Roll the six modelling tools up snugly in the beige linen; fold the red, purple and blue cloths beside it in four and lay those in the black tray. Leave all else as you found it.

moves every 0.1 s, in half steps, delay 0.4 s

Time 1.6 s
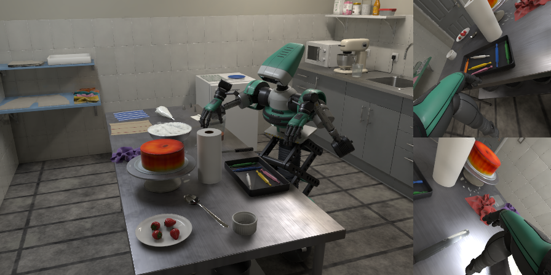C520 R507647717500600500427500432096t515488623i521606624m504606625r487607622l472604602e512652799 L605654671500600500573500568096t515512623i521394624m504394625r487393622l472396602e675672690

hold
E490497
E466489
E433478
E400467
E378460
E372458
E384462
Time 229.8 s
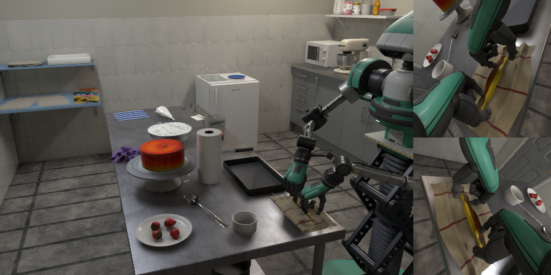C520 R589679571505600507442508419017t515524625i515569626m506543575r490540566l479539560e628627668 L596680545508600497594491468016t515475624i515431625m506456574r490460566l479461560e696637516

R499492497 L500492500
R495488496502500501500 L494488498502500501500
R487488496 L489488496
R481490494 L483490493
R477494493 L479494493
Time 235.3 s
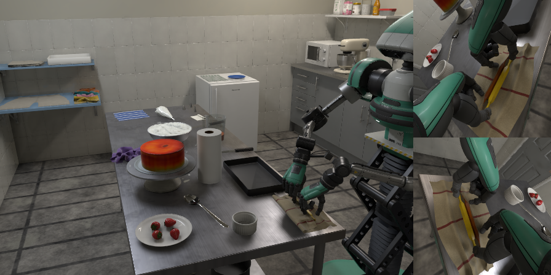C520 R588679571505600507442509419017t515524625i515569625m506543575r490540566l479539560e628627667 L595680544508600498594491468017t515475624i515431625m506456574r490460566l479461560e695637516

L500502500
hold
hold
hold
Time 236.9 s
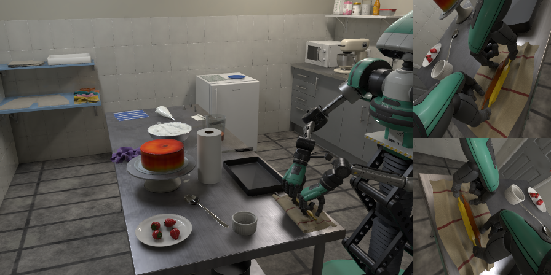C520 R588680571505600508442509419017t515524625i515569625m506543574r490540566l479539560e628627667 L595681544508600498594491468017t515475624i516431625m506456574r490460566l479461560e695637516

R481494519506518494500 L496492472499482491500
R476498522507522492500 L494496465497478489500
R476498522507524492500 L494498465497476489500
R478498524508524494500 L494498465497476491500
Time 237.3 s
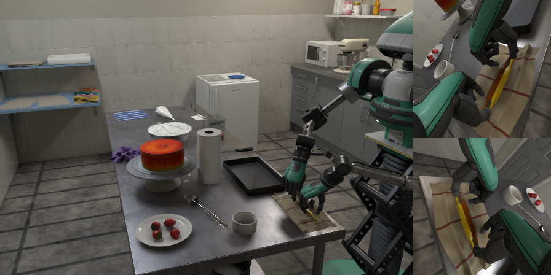C520 R587677572506599508440510421017t515524625i515569625m506543574r490540566l479539560e627626667 L595678543509600497595490471017t515475624i515431625m506456574r490460566l479461560e694637516

R481498521508520496500 L497498470499480491500
R486498517506516495500 L497498476498486493500
R493498510 L498498485499492497500
hold
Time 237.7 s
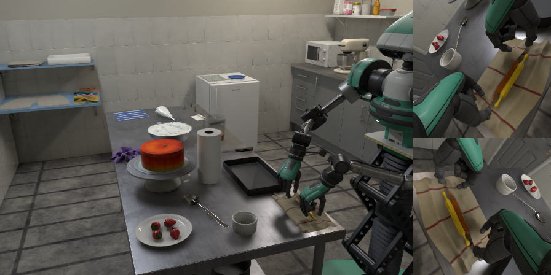C520 R583676576513599511429517432017t515524625i515569625m506543574r490540566l479539560e627625666 L594677536517599498598483486017t515475624i515431625m506456574r490460566l479461560e691636516

hold
hold
R500502500 L498504499
R499506502 L496506499
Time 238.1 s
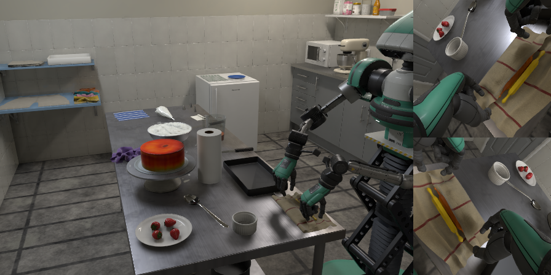C520 R581676579517598513423521439017t515524625i515569625m506543574r490540566l479539560e626625666 L594677531521598499598479495017t515475624i515431625m506456574r490460566l479461560e690635516

R499512504 L494508500
R498516506 L494510500499500497500
R498516506 L493512502
R501516504 L493512502
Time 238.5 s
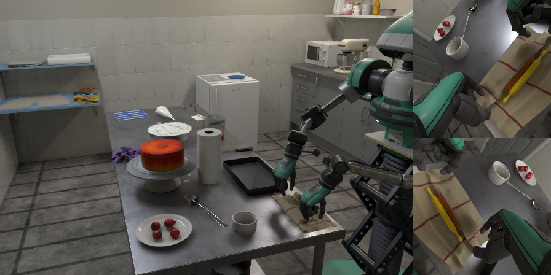C520 R580677580516598513424521439017t515524625i515569625m506543574r490540566l479539560e626625666 L593677531520598499598480495017t515475624i515431625m506456574r490460566l479461560e690635516

R501514503 L497512501
R501510503 L499510502
R504506501 L503508503
R506506502 L506506502
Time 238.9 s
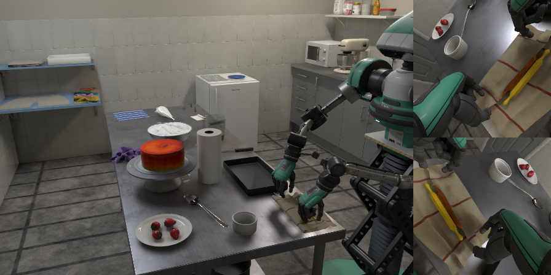C520 R580680581516598513424521439017t515524625i515569625m506543574r490540566l479539560e627626666 L592680531522598499598478496017t515475624i515431625m506456574r490460566l479461560e688635517

R510504503 L510502501
R511502504 L512500502
R513500504 L513500504
R513498504 L513500504
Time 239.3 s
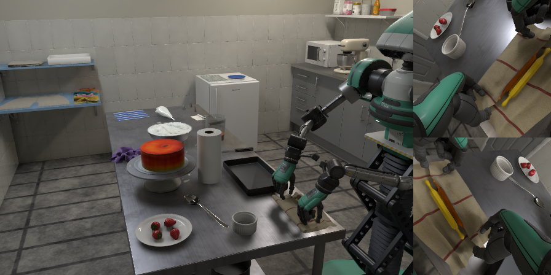C520 R581682581516598513423521439017t515524625i515569625m506543574r490540566l479539560e628627667 L593682532522598499598478495017t515475624i515431625m506456574r490460566l479461560e689635517

R511500505 L510500503
R508500502 L506500502
R504500501
hold
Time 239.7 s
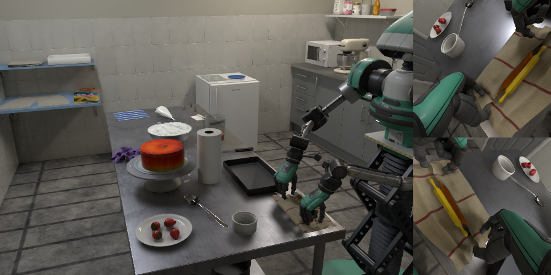C520 R583682582516598513423521439017t515524625i515569625m506543574r490540566l479539560e629627668 L595682532521598499598479495017t515475624i515431625m506456574r490460566l479461560e691636517

hold
R502500501 L502498501
R506498502 L504498501
R508498502 L508498502
R510498503 L509498505
R510498503 L511498505
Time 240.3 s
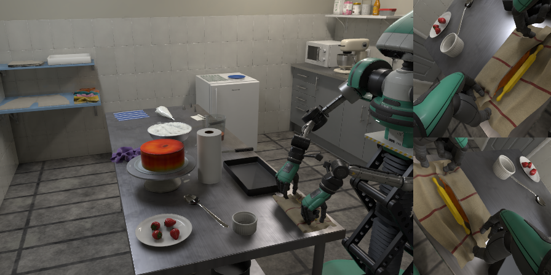C520 R584682582516598513424521439017t515524625i515569625m506543574r490540566l479539560e629628669 L596682533522598499598478495017t515475624i515431625m506456574r490460566l479461560e692636516

R509498505500502500500 L511500505
R510498503 L511500504501500503500
R510496501 L511500504
R508496500 L510500503
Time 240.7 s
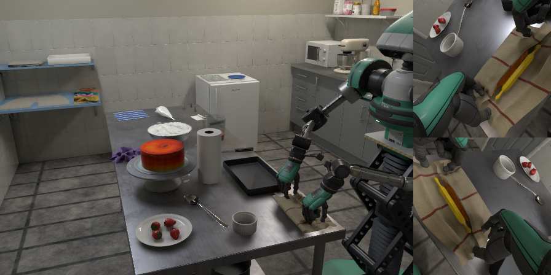C520 R586682583516598513423521439017t515524625i515569625m506543574r490540566l479539560e629628670 L597681533521598499598478496017t515475624i515431625m506456574r490460566l479461560e693637516

R506498502 L506498502
hold
hold
hold
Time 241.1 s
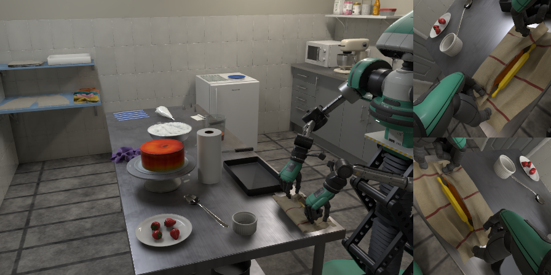C520 R588681583516598513423521440017t515524625i515569625m506543574r490540566l479539560e630628671 L600682534520598499598480495017t515475624i515431625m506456574r490460566l479461560e696637516

hold
R502498501 L498498499
R504496501 L496496499
R504496501 L492492498
R506496502 L490490497
R508496502500498500500 L491488495
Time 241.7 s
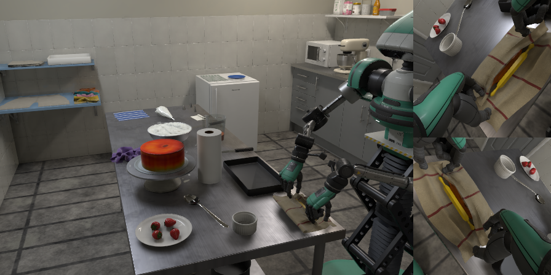C520 R588681583516598513423521440017t515524625i515569625m506543574r490540566l479539560e630628672 L600682534520598499598480495017t515475624i515431625m506456574r490460566l479461560e696637516

R510496501 L495486494499500497500
R512496502 L498482493
R511498504 L498480493
R511498504 L500478492
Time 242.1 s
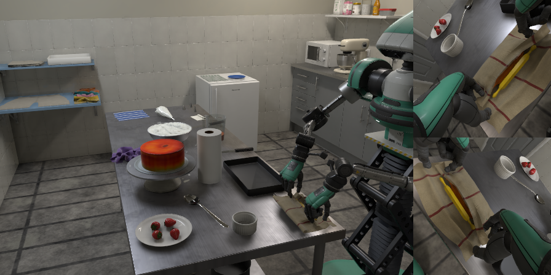C520 R590680584516598513423521439017t515524625i515569625m506543574r490540566l479539560e630628672 L598680533520598499598480495017t515475624i515431625m506456574r490460566l479461560e694637516

R512498502 L500478494
R510498503 L500482494
R507500504 L501488496
L501494498
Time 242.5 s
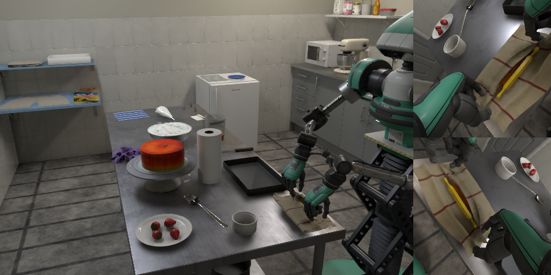C520 R592680584516598513423521439017t515524625i515569625m506543574r490540566l479539560e631629674 L598676532521598499598478496017t515475624i515431625m506456574r490460566l479461560e693635515

hold
hold
hold
hold
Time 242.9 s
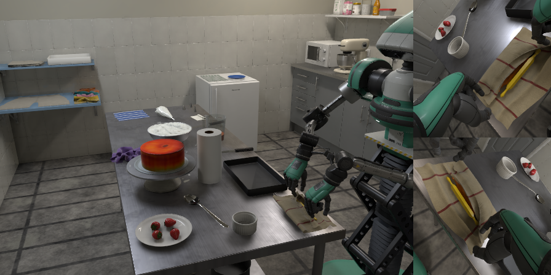C520 R593680585516598513423521439017t515524625i515569625m506543574r490540566l479539560e632629674 L598673531521598499598478496017t515475624i515431625m506456574r490460566l479461560e693635514

R501498498
R499498496 L503498497
R499496491 L504496493
R497494484e492494487 L506492487501502503500
R496494478499502502500 L507490483
R497494476 L508492480
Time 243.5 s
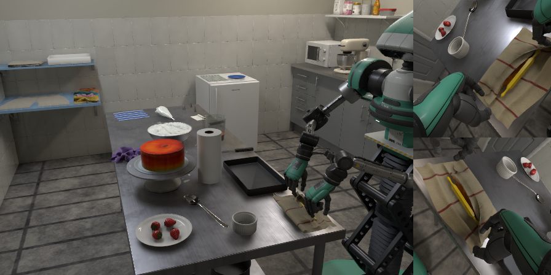C520 R594680584516598513423521439017t515524625i515569625m506543574r490540566l479539560e631629674 L598673531522598499598478496017t515475624i515431625m506456574r490460566l479461560e693635514

R498496474 L509494478
R497496476 L509492478
R498498474 L509492478
R499498475 L509492478
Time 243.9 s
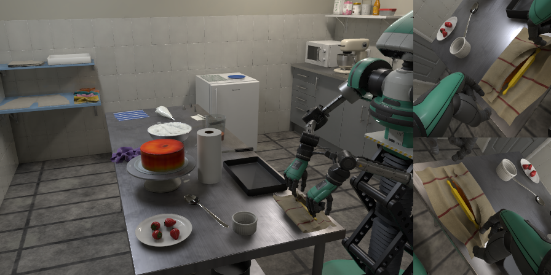C520 R593679581516598513423520440017t515524625i515569625m506543574r490540566l479539560e630628670 L599672528520598499598480495017t515475624i515431625m506456574r490460566l479461560e695634512

R501498475 L507494477
R501498475 L509494478
R501500475 L509494478
R501500475 L511494478
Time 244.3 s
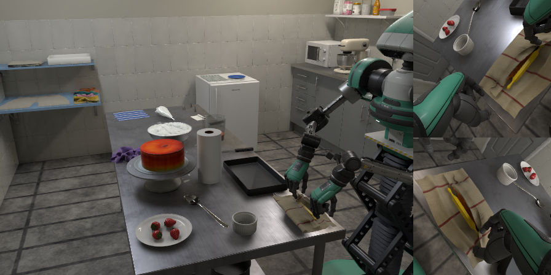C520 R592678575516598513423520440017t515524625i515569625m506543574r490540566l479539560e629628665 L601670523520598499598480495017t515475624i515431625m506456574r490460566l479461560e697633510

R503500476 L511494478
R506498475 L511496478
R506498475 L511498478
R506498475 L509500478
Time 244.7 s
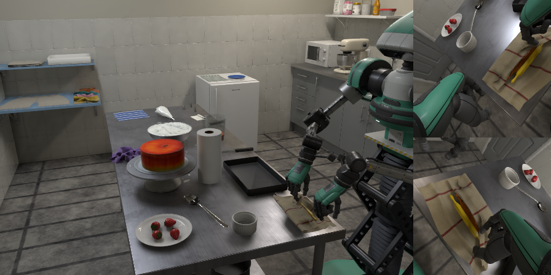C520 R592678570516598513423520440017t515524625i515569625m506543574r490540566l479539560e629628660 L603669519520598499598480495017t515475624i515431625m506456574r490460566l479461560e699632507

R505498476 L510500476
R506498475 L510500476
R505500476 L509500478
R508500480 L508498481
